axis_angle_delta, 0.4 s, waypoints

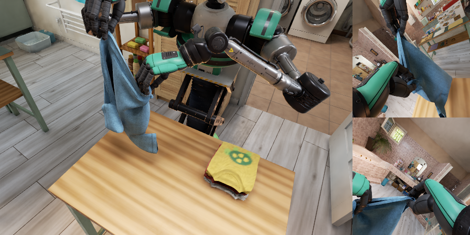R 513 -137 495, 54 5 -84, 84 7 54, 0, tips 17 45 122, 22 57 126, 4 55 124, -12 50 122, -28 53 109. L 501 -17 369, 20 -28 -94, -54 77 -35, 3, tips 16 -40 123, 21 -58 126, 4 -58 126, -13 -55 122, -28 -56 109. Base. Camera 922 263 745, -65 -29 -70, -46 89 6

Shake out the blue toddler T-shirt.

right position: 0.0 0.0 0.1; rotation: 0.35 -0.24 0.90 0.2; thumb: 0.1 1.6 -0.8; index: -0.3 -1.5 -0.6; middle: 0.0 -0.5 -0.2; ring: 0.0 0.0 0.0; little: 0.0 0.0 0.0
left position: 0.0 0.1 -0.2; rotation: 0.46 0.69 0.55 0.3; gripper: 1.7; thumb: -0.1 0.9 0.1; index: 0.0 -0.3 -0.1; middle: 0.0 -0.5 -0.1; ring: 0.0 -0.8 -0.1; little: 0.0 -0.8 0.0
base: 0.0 0.0 0.0
